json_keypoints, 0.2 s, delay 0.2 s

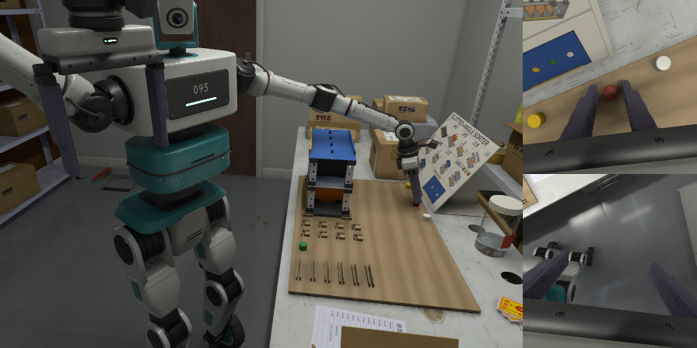R 371 -348 488, 0 0 -100, 0 -100 0, 128. L 545 653 48, 33 10 -94, 30 -95 0, 39. Base. Camera 833 -583 684, -58 69 -44, 77 64 1
{"right": {"points": [370.6, -347.6, 608.4, 370.7, -273.6, 488.4, 370.6, -421.6, 488.4]}, "left": {"points": [505.2, 640.6, 160.9, 553.6, 624.7, 48.4, 536.0, 680.5, 48.2]}, "base": [0.0, 0.0, 0.000]}

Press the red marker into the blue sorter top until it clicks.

{"right": {"points": [370.7, -347.5, 608.4, 370.8, -273.5, 488.4, 370.7, -421.5, 488.4]}, "left": {"points": [505.8, 640.8, 144.6, 547.5, 643.5, 31.7, 541.5, 662.6, 31.7]}}
